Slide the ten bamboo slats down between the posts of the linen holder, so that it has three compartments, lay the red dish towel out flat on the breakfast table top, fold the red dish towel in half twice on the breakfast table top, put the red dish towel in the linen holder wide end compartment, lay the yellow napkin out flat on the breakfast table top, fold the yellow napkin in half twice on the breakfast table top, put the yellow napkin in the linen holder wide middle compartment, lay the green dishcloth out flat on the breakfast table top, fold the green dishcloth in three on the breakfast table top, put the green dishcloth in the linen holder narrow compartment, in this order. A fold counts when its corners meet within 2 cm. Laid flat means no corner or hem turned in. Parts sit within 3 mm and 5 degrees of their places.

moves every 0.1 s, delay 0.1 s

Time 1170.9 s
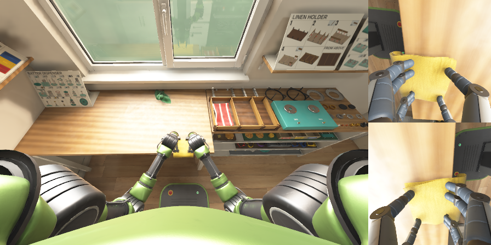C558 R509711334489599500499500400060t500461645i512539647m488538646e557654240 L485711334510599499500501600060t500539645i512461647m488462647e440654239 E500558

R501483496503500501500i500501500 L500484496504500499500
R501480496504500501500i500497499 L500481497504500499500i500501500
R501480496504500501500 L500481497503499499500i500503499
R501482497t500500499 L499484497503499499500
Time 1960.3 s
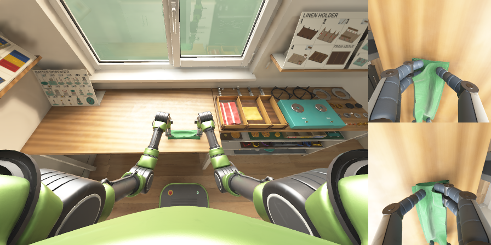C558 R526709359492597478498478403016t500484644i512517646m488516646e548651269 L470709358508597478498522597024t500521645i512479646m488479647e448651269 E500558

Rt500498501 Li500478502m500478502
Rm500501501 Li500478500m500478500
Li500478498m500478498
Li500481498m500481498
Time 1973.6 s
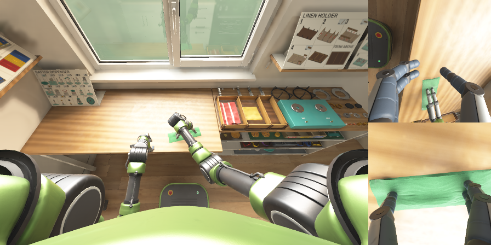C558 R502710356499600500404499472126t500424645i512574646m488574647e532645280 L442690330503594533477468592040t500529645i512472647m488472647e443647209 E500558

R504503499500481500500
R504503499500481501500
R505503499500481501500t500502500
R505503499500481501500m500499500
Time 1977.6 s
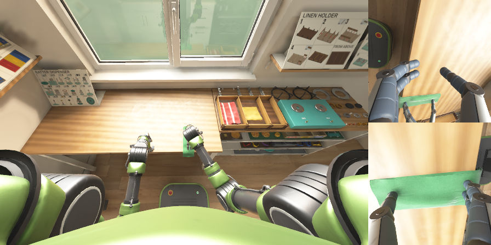C558 R508710346500600500501500400126t500425646i512574647m488574647e550654253 L442690329503594533478468592040t500529645i512472647m488472647e443647208 E500558

R501486498502500500500
R500483498t500499500
R500484498t500499499
Rt500499499
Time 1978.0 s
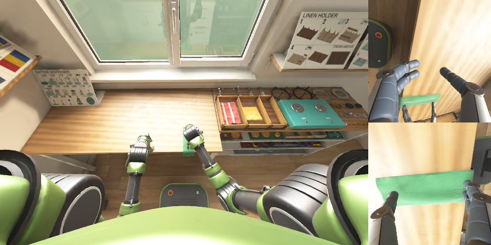C558 R508706346500600501501501400126t500426646i512574647m488574647e550654252 L442690329503594533478468592040t500529645i512472647m488472647e443647208 E500558

R500494499
hold
hold
hold
R500496493503500500500t500505500i500496500m500496500
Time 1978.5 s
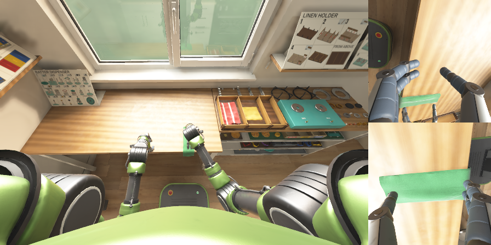C558 R508704346500600501501501400126t500425645i512574647m488574647e550654252 L442690329503594533478468592040t500529645i512472647m488472647e443647208 E500558

R499492484506500501500t500512500i500488500m500488500
R498488471511500501500t500512500m500489500
R497485461514501501500t500511500i500490499m500490499
R497486455517501501500t500511500i500490500m500489500
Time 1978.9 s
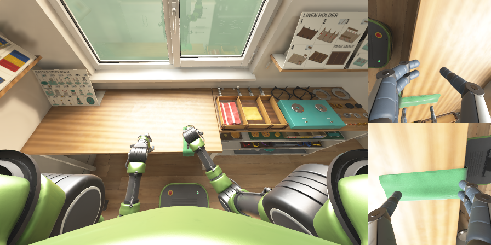C558 R508702342499600506500506400111t500436646i512563647m488564647e553654247 L442690329503594533477468592040t500529645i512472647m488472647e443647208 E500558

R498489453517501501500t500511500i500489500m500489500
R499494453517501501500t500503500i500501500m500499500
R500499453516500501500t500508500i500494500m500494500
R501503454516500501500t500503500i500498500m500497500
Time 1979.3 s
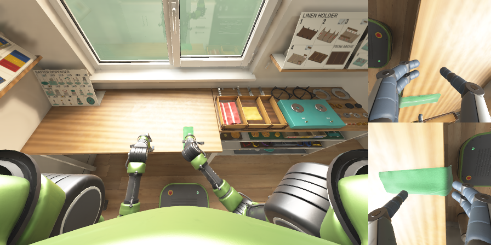C558 R507699329499597525499525403089t500447646i512554647m488553647e565653234 L442690330503594533478468592040t500529645i512472647m488472647e443647209 E500558

R501506457515500500500t500503500m500496500
R501507464513500500500i500496500m500497500
R501507473510500500500t500510500i500493500m500493500
R501505484t500501500i500498500m500498500
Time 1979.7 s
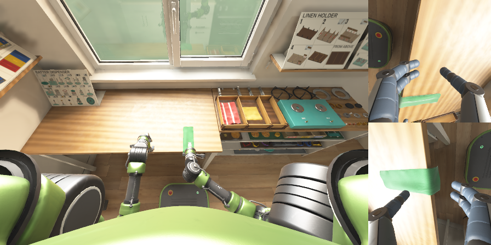C558 R507700315499591540499540409083t500451646i512551647m488550647e579649229 L442690330503594533478468592040t500529645i512472647m488472647e442647209 E500558

R501504492503500500500t500505500i500496500m500495500 L500500500
R500501497t500495500i500501500m500502500
hold
hold
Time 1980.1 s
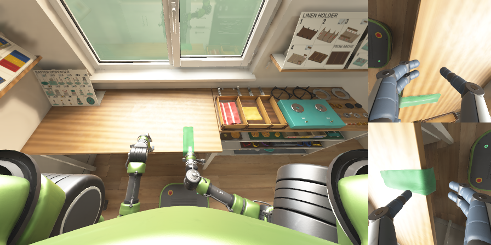C558 R507701311499589546499546411074t500455646i512547647m488545647e583648230 L442690330503594533478468592040t500529645i512472647m488472647e442647209 E500558

hold
Rt500486501i500481500m500481500
Rm500482500
Rt500479497i500482500m500483500
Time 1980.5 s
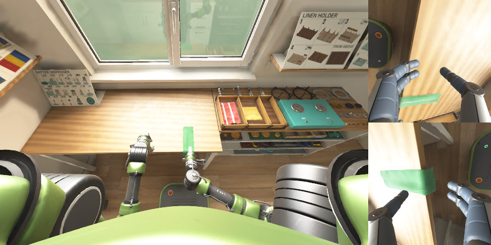C558 R507701311499589546499546411078t500444647i512539647m488539647e584648230 L442690330503594533478468592040t500529645i512472647m488472647e442647209 E500558

Rt500479494i500486499m500486499
Rt500481494
Rt500485495
Rt500488495
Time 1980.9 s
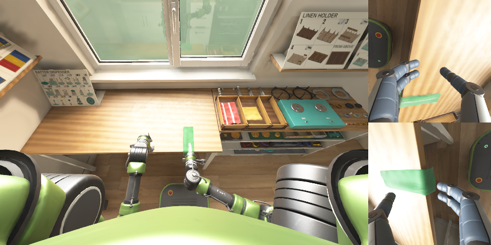C558 R507701311499589545499545411086t500420641i512522647m488523646e584648230 L442690330503594533478468592040t500529645i512472647m488472647e442647209 E500558

Rt500488494m500499500
Rt500489493
hold
hold
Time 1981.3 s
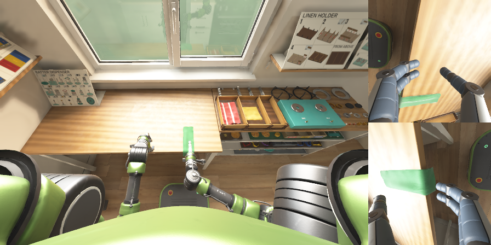C558 R507701311499589545499545411098t500406635i512521647m488521646e584648230 L442690330503594533478468592040t500529645i512472647m488472647e442647209 E500558

R499505499502500500500
R499511498503500500500
R500520498506500500500
R501527499508500500500
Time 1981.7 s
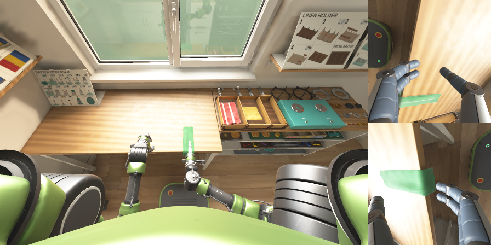C558 R507703311499588547499547412101t500403632i512521647m488521646e584648231 L442690330503594533478468592040t500529645i512472647m488472647e442647209 E500558

R501531500509500500500
R501532500510500500500
R501531501509500500500
R501529501508500500500
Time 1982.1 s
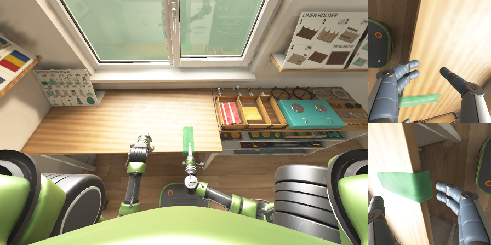C558 R508712311499583556498556417101t500403632i512521647m488521646e583649233 L442690330503594533478468592040t500529645i512472647m488472647e442647209 E500558

R500527503507500500500
R500526504506500500500
R499521505505500500500
R499516504504500500500
